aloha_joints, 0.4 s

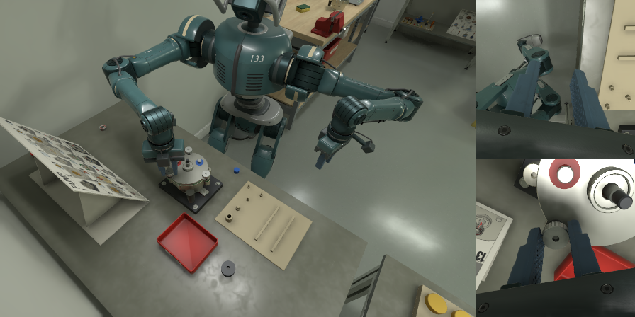R joints 88 19 -82 84 -93 96 32, 498 -51 142, 1 0 -100, -54 84 0, 26. L joints 119 99 -101 136 -80 106 -76, 262 375 181, -1 0 -100, 91 -41 -1, 32. Torso joints 409. Base. Camera 834 307 777, -59 -23 -77, -43 90 6
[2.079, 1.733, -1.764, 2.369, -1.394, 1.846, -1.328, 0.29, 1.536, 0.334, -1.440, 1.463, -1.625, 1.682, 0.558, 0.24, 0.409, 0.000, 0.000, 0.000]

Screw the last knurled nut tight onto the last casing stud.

[2.079, 1.731, -1.764, 2.368, -1.394, 1.846, -1.327, 0.29, 1.518, 0.333, -1.424, 1.463, -1.640, 1.689, 1.491, 0.01, 0.408, 0.000, 0.000, 0.000]
